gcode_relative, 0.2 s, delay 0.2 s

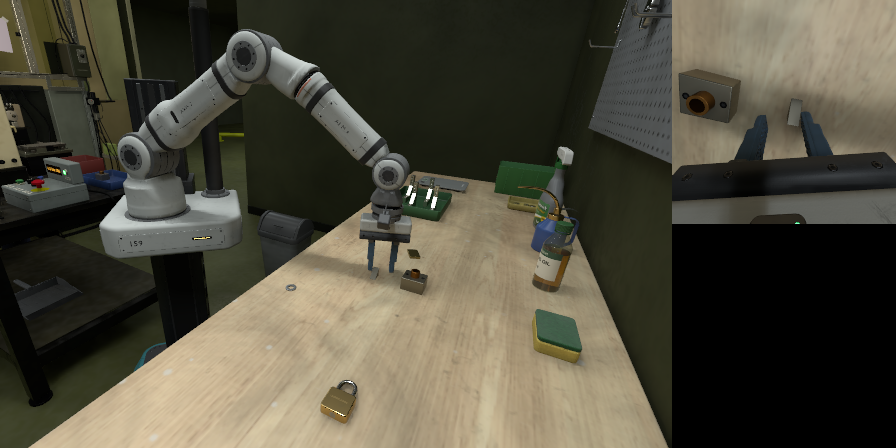R 431 518 29, 0 0 -100, -42 -91 0, 38. Camera 1048 187 409, -88 30 -38, 31 95 5

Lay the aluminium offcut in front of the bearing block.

G91 G1 X-2.3 Y-3.4 Z-1.4 A0.0 B0.0 C-5.2 S37.9
